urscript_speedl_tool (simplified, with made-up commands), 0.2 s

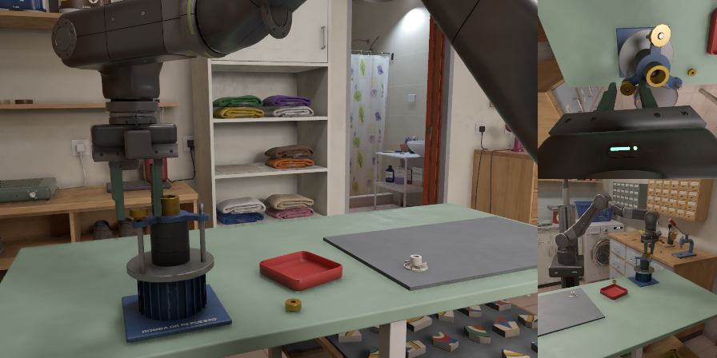R -188 140 630, 0 100 0, 92 0 40, 39. Camera 318, 0 16 99, 100 1 0

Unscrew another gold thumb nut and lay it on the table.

speedl(in_tool([0.000, 0.000, 0.000, -0.01, 0.00, 1.13]), a=5)
rq_move(165)
